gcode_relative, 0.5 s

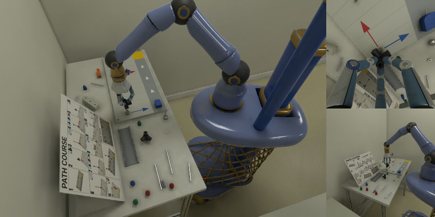R 561 10 112, -2 -1 -100, -75 66 1, 13, tips 0 -16 146, 12 7 146, -12 7 146. Base. Camera 325 683 868, 4 -64 -77, -100 -5 -1

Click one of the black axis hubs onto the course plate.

G91 G1 X0.2 Y-0.6 Z-6.0 A-0.1 B-0.2 C0.9 S0.1
M100 (thumb) 0.0 -5.0 3.1
M100 (index) 6.7 2.7 4.6
M100 (middle) -6.8 2.6 4.9
